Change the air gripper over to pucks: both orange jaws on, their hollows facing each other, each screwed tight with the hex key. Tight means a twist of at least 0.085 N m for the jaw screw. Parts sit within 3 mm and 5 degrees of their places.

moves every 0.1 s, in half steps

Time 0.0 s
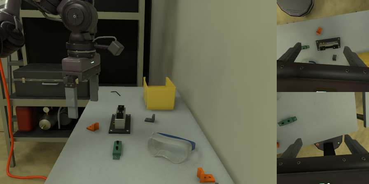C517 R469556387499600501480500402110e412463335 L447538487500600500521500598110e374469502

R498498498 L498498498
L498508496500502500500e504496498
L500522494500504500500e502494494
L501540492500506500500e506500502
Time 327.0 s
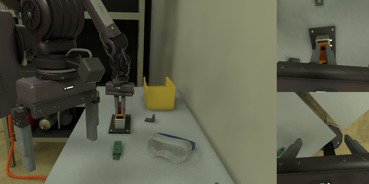C517 R472556336500600501439500421110e398464314 L483598479500600499401500516013e443463472

hold
L498498498500500500497
hold
hold
hold
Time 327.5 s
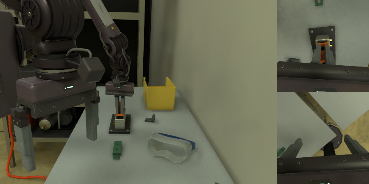C517 R472556336500600501439500421110e398464314 L483598479499600499401500516009e443463472

hold
L498498500
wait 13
L498498500502508498500
L498498500500530498500
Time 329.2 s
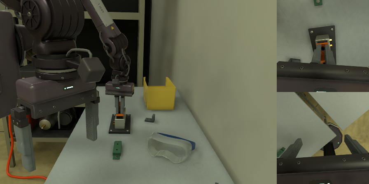C517 R471556336500600501439500421110e398464315 L483598479500600499402500522009e443463472

L498498500500548500500
L498498500500544500500
L498498500500524500500
hold
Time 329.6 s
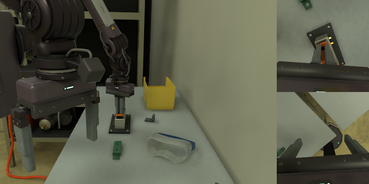C517 R472556336500600501439500421110e398464315 L482598479499600499411500546009e445462470

hold
L498498500500500500508
hold
hold
hold
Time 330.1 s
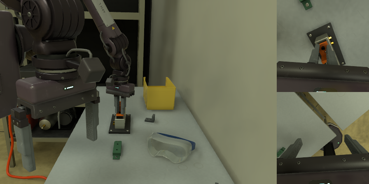C517 R472556336500600501439500421110e398464315 L483598479499600499411500546017e445462470

hold
hold
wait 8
L496498500500490500500
L496498498500466500500
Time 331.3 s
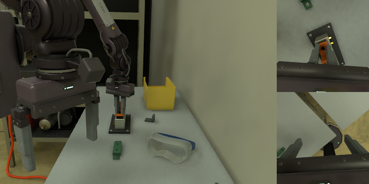C517 R472556336500600501439500421110e398464314 L482598479499600499410500543017e445462470

L498498498500448500500
L498498500500442498500
L498500500500440498500
L498500498500440500500
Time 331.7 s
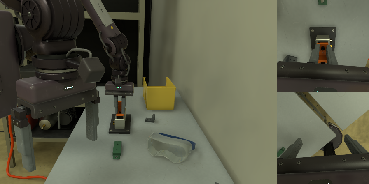C517 R471556336500600501439500421110e398464314 L483598479500600499400500502017e442463473

L496498500500440502500
L498498500500440500500
L498498500502440500500
L498498498500440500500
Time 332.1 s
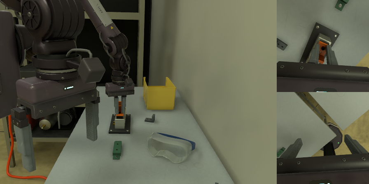C517 R472556336500600501439500421110e398464314 L483598479500600499410500456017e439465476

L498498498500440500500
L496498500500440500500
L498498500500440498500
L498498500502440500500
